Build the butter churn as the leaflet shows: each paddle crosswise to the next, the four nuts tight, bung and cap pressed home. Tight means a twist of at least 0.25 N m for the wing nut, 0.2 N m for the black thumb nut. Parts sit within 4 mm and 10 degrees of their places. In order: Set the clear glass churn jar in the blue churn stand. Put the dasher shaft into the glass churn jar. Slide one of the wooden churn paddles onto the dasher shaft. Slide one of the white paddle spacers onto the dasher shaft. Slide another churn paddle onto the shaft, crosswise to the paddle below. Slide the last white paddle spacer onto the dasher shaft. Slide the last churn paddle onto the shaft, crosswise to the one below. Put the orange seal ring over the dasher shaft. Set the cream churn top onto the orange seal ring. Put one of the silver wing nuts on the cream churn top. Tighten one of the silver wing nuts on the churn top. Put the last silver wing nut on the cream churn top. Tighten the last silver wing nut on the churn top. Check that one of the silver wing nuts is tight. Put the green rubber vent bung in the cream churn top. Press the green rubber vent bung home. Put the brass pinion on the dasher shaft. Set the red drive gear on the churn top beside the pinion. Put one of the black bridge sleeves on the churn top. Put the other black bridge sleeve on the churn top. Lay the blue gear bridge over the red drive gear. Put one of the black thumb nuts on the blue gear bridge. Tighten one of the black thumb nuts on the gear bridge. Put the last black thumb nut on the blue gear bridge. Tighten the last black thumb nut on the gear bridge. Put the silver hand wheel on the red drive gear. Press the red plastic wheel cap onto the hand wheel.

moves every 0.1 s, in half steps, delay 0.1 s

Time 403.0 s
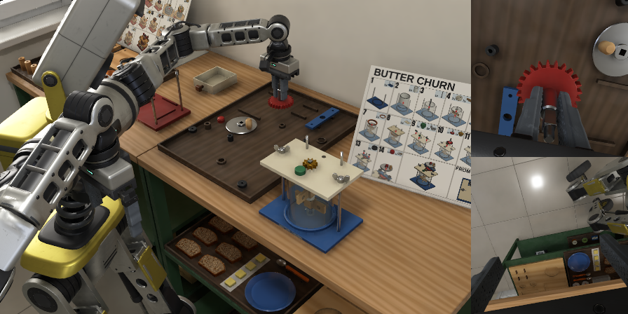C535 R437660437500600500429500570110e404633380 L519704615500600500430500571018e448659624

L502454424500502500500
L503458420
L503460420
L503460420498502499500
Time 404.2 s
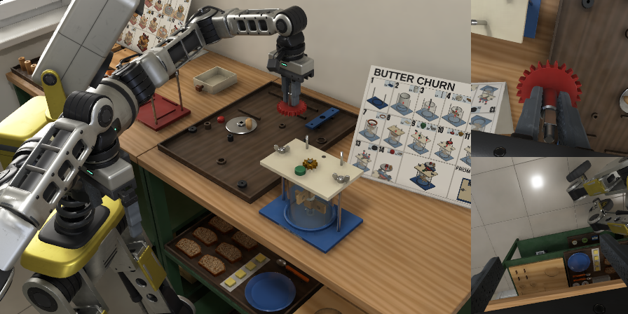C535 R437660437500600500429500570110e404633380 L525680561499600500432499573018e474643609

L522480421
L529482421
L535490421
L538496424
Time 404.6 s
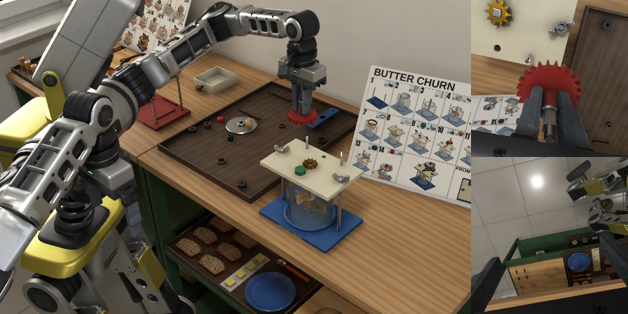C535 R437660437500600500429500570110e404633380 L531677544499600500432499573018e484636596

L538500431
L536504441
L529508455
L519514471e512496472
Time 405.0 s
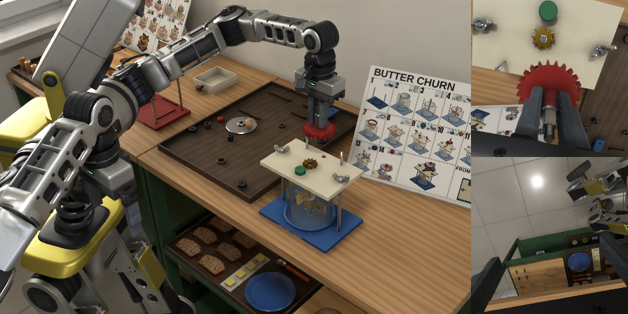C535 R437660437500600500429500570110e404633380 L539678530499600500432499573018e491635584

L509518488
L504520499
L501522503
L502524501
